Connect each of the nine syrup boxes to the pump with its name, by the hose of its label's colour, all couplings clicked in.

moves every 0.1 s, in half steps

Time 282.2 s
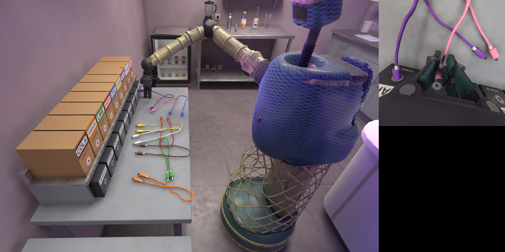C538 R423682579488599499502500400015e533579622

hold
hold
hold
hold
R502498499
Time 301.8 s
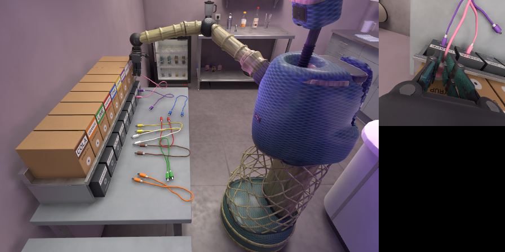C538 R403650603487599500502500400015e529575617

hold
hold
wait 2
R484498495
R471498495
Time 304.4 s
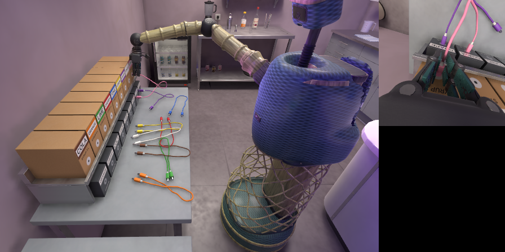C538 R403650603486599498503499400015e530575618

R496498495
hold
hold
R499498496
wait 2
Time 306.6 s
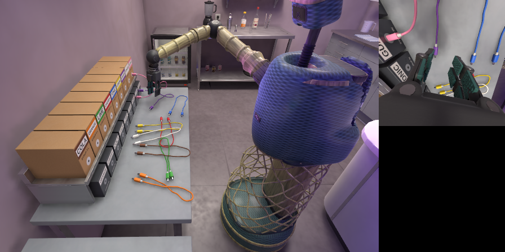C538 R439668560495599490590500456044e541581628

R474574517499476503500
R480556515
R488532510501496502500
hold
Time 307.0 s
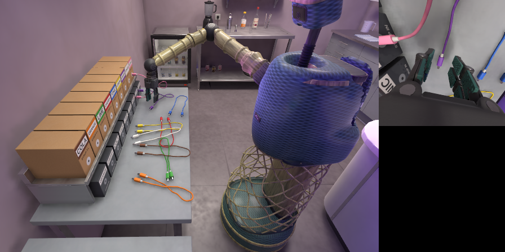C538 R434681563496599488594500467044e536585626

hold
hold
hold
hold
R501502502
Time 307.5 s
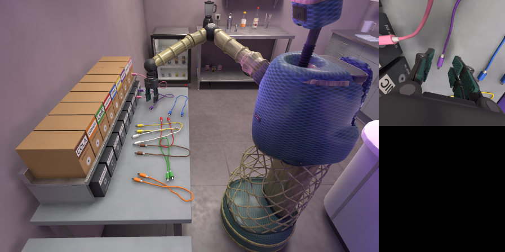C538 R434681563495599489594501467044e536585626

hold
R503500501
hold
hold
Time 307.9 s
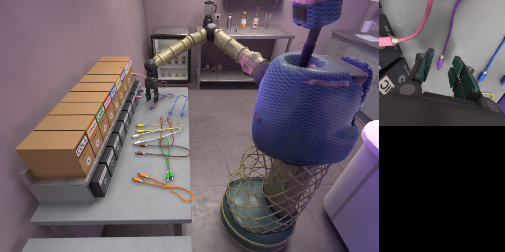C538 R434681564495599489594501467044e536585627

R499514496500500500484e493510498
R498532494e488514495
R498544494e486514494
R501542496500498500500e488514495
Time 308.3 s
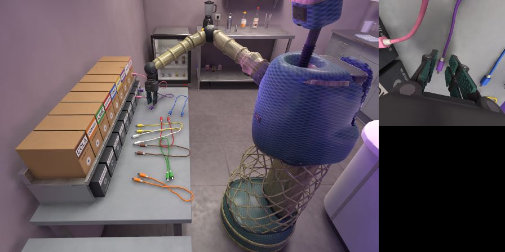C538 R434687563496599489594500467028e534587626

R501532497
R501522497
R499510496
hold
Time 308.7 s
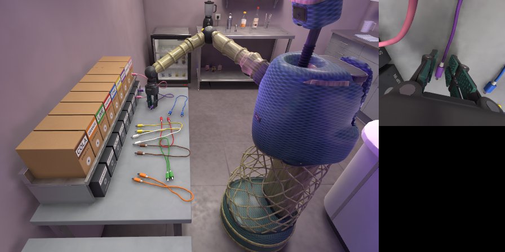C538 R434692563496599489595500468028e533589625

R499504498500500500472
hold
hold
hold
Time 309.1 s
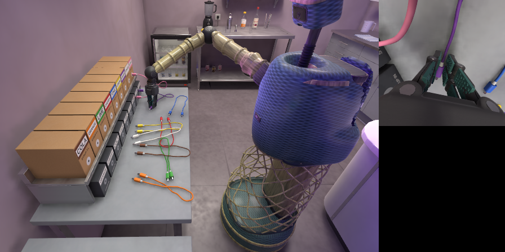C538 R434692563496599489595500468015e532589625

hold
hold
R513468489500506500500
R527432479500514500500
R535402472500530500500e536466516
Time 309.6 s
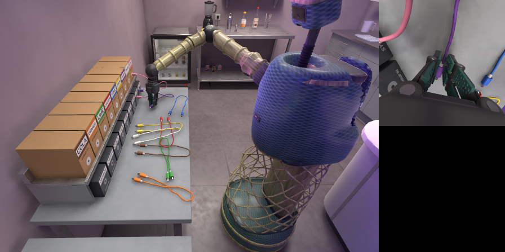C538 R436686561495599489593500463015e536586626

R540388468502546499500e538464515
R538388469501554497500
R535392470501556497500
R527394473501556497500
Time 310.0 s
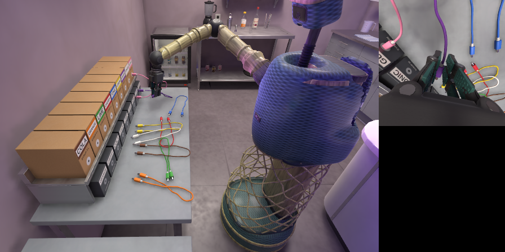C538 R444662555491599492572501431015e544577629

R513396475501556497500e512450486
R478406484499556496500e491452471
R442426495499558496500e470448453
R411462505501556497500e450456440
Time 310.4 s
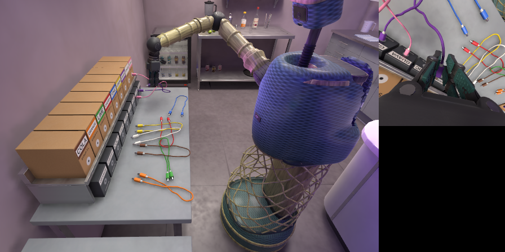C538 R440642552491599496536499407015e543566623

R395494512502552499500e435472435
R402518508500542500500e436488438
R420530500501530502500e444500449
R443532493501516504500
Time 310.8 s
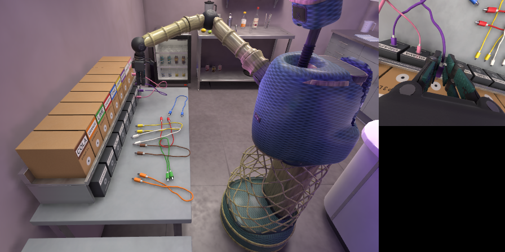C538 R419645554492600499505500400015e529562609

R463526491
R483516493
hold
hold
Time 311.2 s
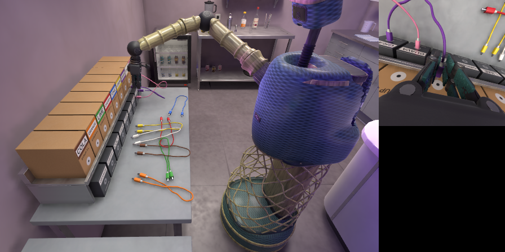C538 R414649552490600500502500400015e524563606

hold
hold
hold
R503498501
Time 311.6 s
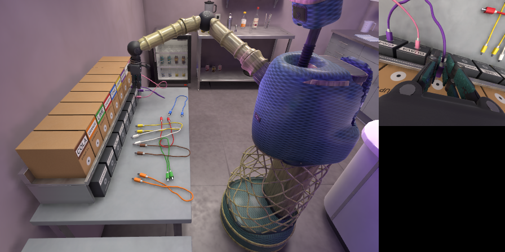C538 R414649552490600500503500400015e524563606

hold
hold
hold
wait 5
R493500492
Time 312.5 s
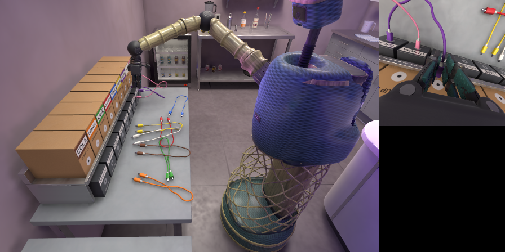C538 R414649553490600500503500400015e525563606

R485500486
R483502486
R486502490
R490500495
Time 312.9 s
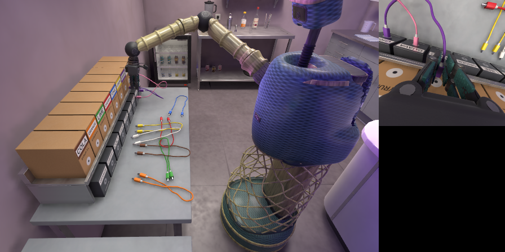C538 R411650550490600500503500400015e522563603

R492498496
R494498495
R494498495
R493498498
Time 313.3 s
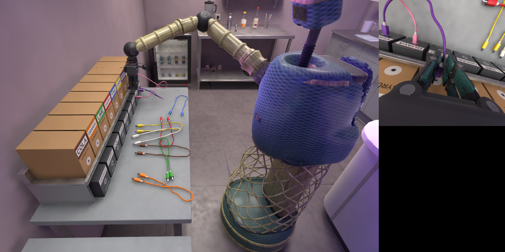C538 R409650550490600500503500400015e520563601

R494498500
R494500500
R493500498
hold
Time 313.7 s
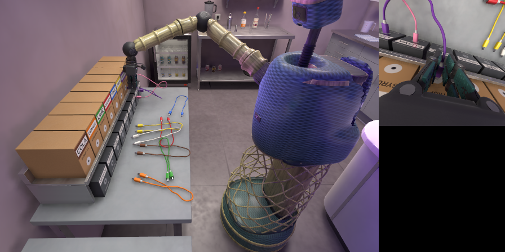C538 R408650550490600500503500400015e519564600

R495500497
hold
R497500499
hold
R491500499
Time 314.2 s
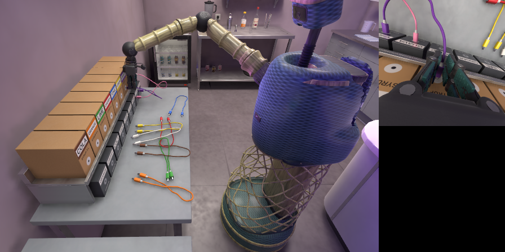C538 R408650550490600500502500400015e519564600

R485500499e491510497
R480500498501500502500
R480500498499500504500
R476500497
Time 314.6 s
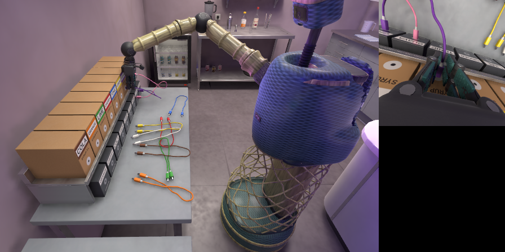C538 R405650550489599500503500400015e518565599

R479500498
R480498498
R482500497
R491498499
